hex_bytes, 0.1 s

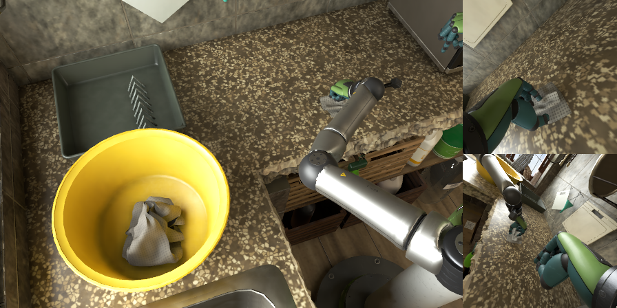R 630 847 880, -26 97 5, -96 -26 12, 0, tips 22 44 81, 17 47 124, 6 43 74, -10 41 67, -22 39 60. L 369 1050 833, 0 100 1, 29 1 -96, 19, tips 15 -23 125, 15 -71 125, 6 -44 74, -10 -41 64, -21 -39 60. Camera 1073, -1 86 52, 100 1 0

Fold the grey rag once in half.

800800800800800800FFF8008008008008008008008008008008008008008008007FD80C800800800800CE0800800800800800800800800800800800810800800800
